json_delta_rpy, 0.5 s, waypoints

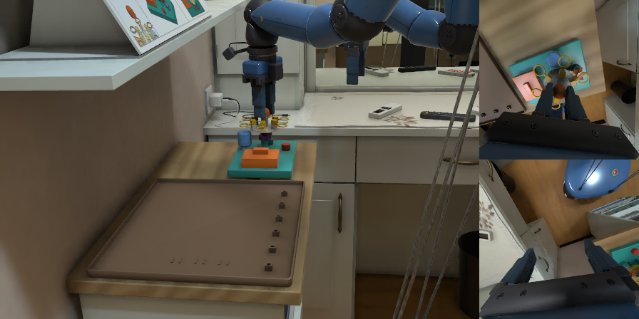R 334 -391 156, 0 0 -100, 0 100 0, 94. L 502 -121 125, 0 0 -100, -31 -95 0, 25. Base. Camera 81 1111 481, 35 -87 -34, -93 -35 -5

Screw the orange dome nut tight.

{"right": {"position": {"x": 0.2, "y": 0.4, "z": 0.2}}, "left": {"position": {"x": 0.0, "y": 1.6, "z": -0.5}, "rotation": {"roll": 0.1, "pitch": 0.0, "yaw": -5.9}, "grip": 0.43}, "base": {"forward": 0.0, "left": 0.1, "turn_left": 0.0}}
